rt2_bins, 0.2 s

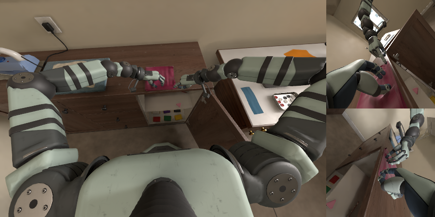R 479 -160 808, 25 -2 -97, 31 95 6, 0, tips 28 66 79, 24 92 102, 5 34 54, -8 32 49. L 499 -18 820, 3 -34 -94, -8 94 -34, 24, tips 13 -21 105, 20 -57 105, 5 -57 105, -8 -34 56. Camera 114 -7 1325, 42 -4 -91, -9 -100 0

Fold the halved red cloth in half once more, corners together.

0 128 128 128 128 128 128 255 128 128 128 128 128 128 128 128 128 128 128 128 128 128 131 128 128 128 159 128 128 128 128 127 128 128 127 128 128 128 128
